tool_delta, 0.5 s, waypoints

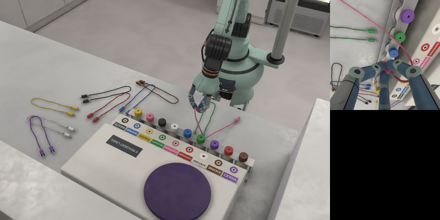R 134 823 856, -17 98 -8, -69 -17 -70, 7, tips 0 -9 147, 12 4 148, -12 5 148. Base. Camera 1027, 1 70 71, 100 -1 0

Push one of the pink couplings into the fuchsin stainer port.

R501582524462502515493t500502499i489498495m511496495 B500500500
